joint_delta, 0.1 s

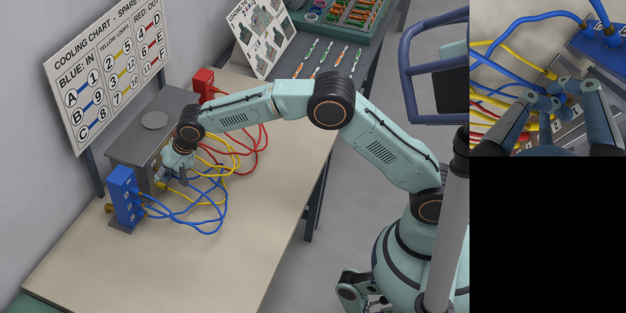R joints -13 35 73 -6 42 8, 656 144 970, 36 5 -93, 92 13 36, 16, tips 0 28 102, 8 1 129, -11 -1 130. Torso joints 240. Base. Camera 89 896 2014, 30 -63 -72, -91 -42 -1

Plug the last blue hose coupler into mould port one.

R502507490502503496485t500500500i484500487m515499491
